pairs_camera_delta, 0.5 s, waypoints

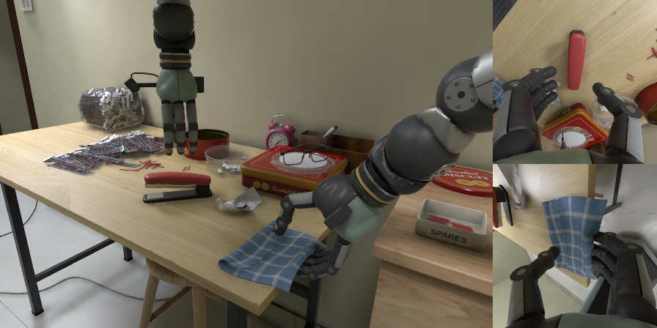R 78 125 514, -53 62 57, 65 74 -20, 47, tips 0 -34 145, 23 32 147, 0 31 147, -23 32 147. L -140 -47 686, -3 94 33, -27 -33 90, 56, tips 0 38 145, 23 -36 147, 0 -36 146, -23 -36 146. Camera 314, 2 -94 -33

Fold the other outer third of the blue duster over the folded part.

R: position x=+3 y=+0 z=-3 rotation rx=-0.6 ry=+0.1 rz=-0.4 grip=-18 thumb thumb_x=+0 thumb_y=+10 thumb_z=+0 index index_x=+0 index_y=-10 index_z=+0 middle middle_x=+0 middle_y=-11 middle_z=+0 ring ring_x=+0 ring_y=-11 ring_z=+0 | L: position x=+0 y=+0 z=+0 grip=+1 thumb thumb_x=+0 thumb_y=+0 thumb_z=+0 index index_x=+0 index_y=+0 index_z=+0 middle middle_x=+0 middle_y=+0 middle_z=+0 ring ring_x=+0 ring_y=+0 ring_z=+0
